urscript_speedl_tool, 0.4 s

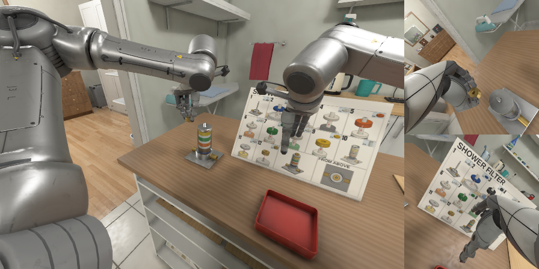R 252 238 408, 0 100 0, 58 0 81, 104, tips 9 -10 133, 25 112 135, 7 113 135, -11 113 131. L -48 216 547, 0 100 0, 57 0 -82, 23, tips 15 -31 134, 25 -70 135, 7 -69 135, -11 -46 60. Head 35 28. Camera 1282, 0 47 88, 100 0 0

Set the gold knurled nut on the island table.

speedl(in_tool([0.000, 0.000, 0.000, 0.00, 0.00, 0.00]), a=5) # right
rq_move(0) # right
set_thumb([0.000, 0.000, 0.000]) # right
set_index([0.000, 0.000, 0.000]) # right
set_middle([0.000, 0.000, 0.000]) # right
set_ring([0.000, 0.000, 0.000]) # right
speedl(in_tool([-0.060, -0.040, 0.043, 0.00, -0.01, 0.70]), a=5) # left
rq_move(236) # left
set_thumb([0.000, 0.000, 0.000]) # left
set_index([0.000, 0.000, 0.000]) # left
set_middle([-0.001, 0.002, -0.003]) # left
set_ring([0.000, 0.000, 0.000]) # left
set_head([0.00, 0.00])
